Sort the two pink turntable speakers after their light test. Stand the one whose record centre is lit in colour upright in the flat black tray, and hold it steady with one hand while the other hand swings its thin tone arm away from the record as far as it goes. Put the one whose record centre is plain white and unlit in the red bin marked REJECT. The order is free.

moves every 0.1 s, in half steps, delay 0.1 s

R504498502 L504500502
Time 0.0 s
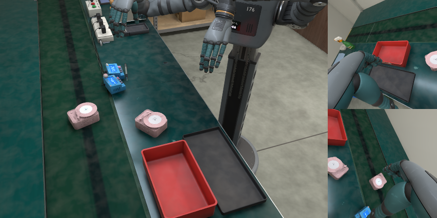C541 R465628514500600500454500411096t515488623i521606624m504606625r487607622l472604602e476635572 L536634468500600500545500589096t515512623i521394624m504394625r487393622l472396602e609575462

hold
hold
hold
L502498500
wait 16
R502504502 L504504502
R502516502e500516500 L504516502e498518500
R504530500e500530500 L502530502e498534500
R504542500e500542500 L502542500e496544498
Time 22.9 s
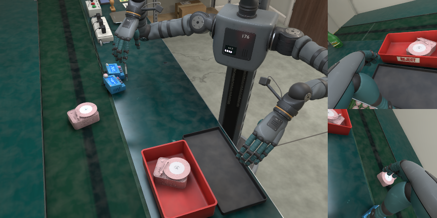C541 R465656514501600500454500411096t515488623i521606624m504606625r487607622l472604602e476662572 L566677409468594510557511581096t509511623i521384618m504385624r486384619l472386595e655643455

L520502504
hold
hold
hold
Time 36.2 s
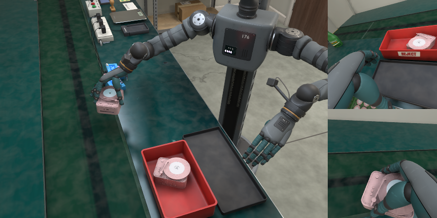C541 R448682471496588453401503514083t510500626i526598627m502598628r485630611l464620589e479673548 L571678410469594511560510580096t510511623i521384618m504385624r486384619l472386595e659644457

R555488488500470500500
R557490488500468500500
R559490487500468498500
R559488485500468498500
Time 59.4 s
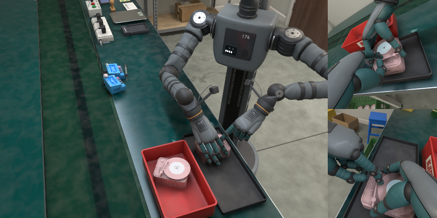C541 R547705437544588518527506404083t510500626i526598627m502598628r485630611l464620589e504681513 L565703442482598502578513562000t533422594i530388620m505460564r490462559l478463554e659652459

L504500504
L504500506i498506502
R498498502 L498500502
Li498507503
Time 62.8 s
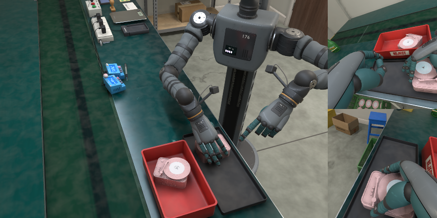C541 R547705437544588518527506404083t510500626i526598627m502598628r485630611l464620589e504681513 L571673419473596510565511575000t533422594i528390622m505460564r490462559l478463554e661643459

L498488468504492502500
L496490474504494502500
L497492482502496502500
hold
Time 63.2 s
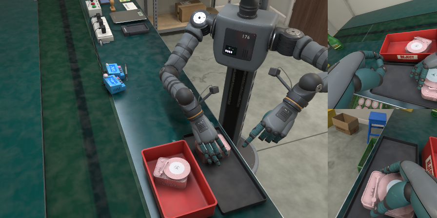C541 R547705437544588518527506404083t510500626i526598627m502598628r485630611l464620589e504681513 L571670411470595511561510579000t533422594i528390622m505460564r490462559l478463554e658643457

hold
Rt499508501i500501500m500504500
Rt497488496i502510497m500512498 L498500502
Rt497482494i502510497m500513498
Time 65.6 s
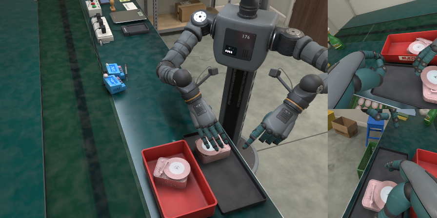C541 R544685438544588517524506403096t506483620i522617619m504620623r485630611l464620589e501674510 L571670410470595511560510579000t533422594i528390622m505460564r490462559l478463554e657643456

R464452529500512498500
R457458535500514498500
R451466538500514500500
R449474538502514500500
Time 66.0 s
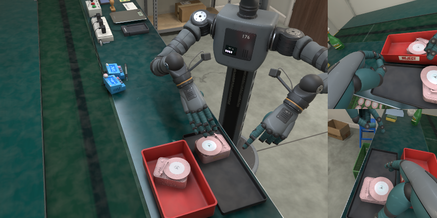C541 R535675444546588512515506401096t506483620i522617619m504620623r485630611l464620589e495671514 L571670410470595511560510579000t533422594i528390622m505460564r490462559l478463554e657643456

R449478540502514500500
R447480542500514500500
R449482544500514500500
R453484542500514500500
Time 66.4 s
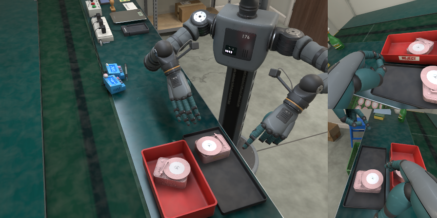C541 R524671452547588507503506400096t506483620i522617619m504620623r485630611l464620589e488670522 L571670410470595511560510579000t533422594i528390622m505460564r490462559l478463554e657643456

R459490539500514500500
R461494537502514500500
R462494533502512500500
R464494529500512500500
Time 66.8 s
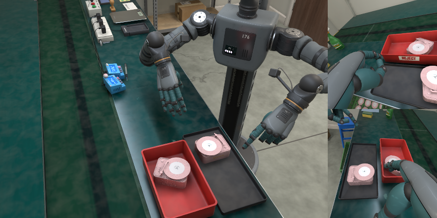C541 R514668460548588502492506401096t506483620i522617619m504620623r485630611l464620589e483670531 L570670410470595511560510579000t533422594i528390622m505460564r490462559l478463554e657643456

R470496524500512500500
R475496520500510500500
R487498511500506500500
hold
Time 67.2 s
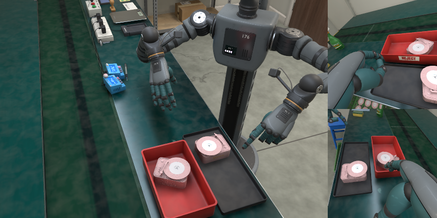C541 R508668465548588498484506401096t506483620i522617619m504620623r485630611l464620589e480670538 L570670410470595511560510579000t533422594i528390622m505460564r490462559l478463554e657643456

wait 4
R502500502
hold
hold
hold
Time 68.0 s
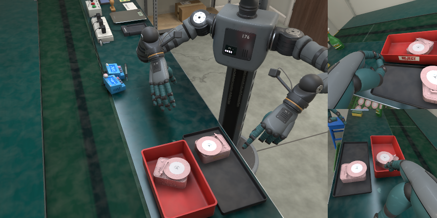C541 R508668464548588498484506402096t506483620i522617619m504620623r485630611l464620589e480670538 L570670410470595511560510579000t533422594i528390622m505460564r490462559l478463554e657643456

Lt500502503m500500501
Lt499516516i498501501m500502511r500502504l500500501
Lt493547531i495502502m499489541r500501529l502505512
Lt487572527i494504503m499458556r498479555l500494540
Lt486569511i495504502m498436544r497443555l496460552
Lt489544498m499447518r498438531l493433532
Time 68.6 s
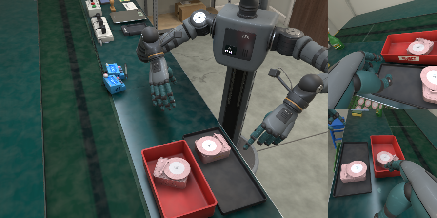C541 R508668465548588498484506402096t506483620i522617619m504620623r485630611l464620589e480670538 L570670410470595511560510579031t527466626i524392623m505449608r490463592l478468573e657643456

Lt494521495i499500500l494442505
Lm500490499r500483498l497472494
Lr500489498l500491496
Ll500497498
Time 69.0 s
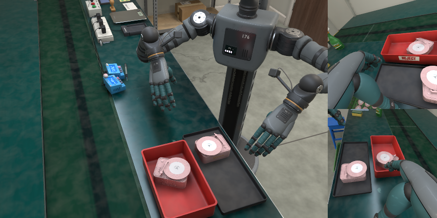C541 R508668464548588498484506402096t506483620i522617619m504620623r485630611l464620589e480670538 L570670410470595511560510579096t516511623i521394624m504395626r488401623l472399604e657643456

hold
hold
hold
hold
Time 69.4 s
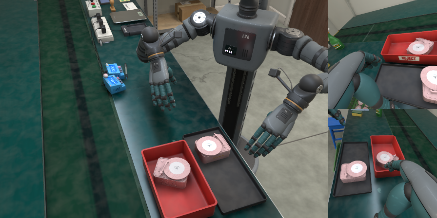C541 R508668465548588498484506402096t506483620i522617619m504620623r485630611l464620589e480670538 L570670410470595511560510579096t515512623i521394624m504393625r488394622l473399604e657643456

hold
hold
hold
hold
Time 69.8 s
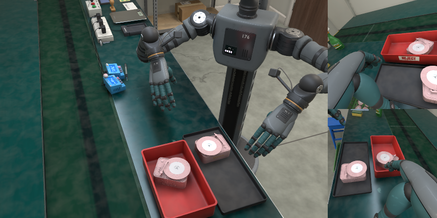C541 R508668465548588498484506402096t506483620i522617619m504620623r485630611l464620589e480670538 L570670410470595511560510579096t515512623i521394624m504393625r488394622l473399604e657643456

hold
hold
hold
hold
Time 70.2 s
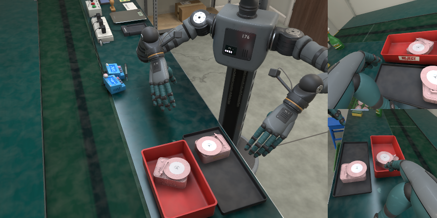C541 R508668465548588498484506402096t506483620i522617619m504620623r485630611l464620589e480670538 L570670410470595511560510579096t515512623i521394624m504393625r488394622l473399604e657643456

done
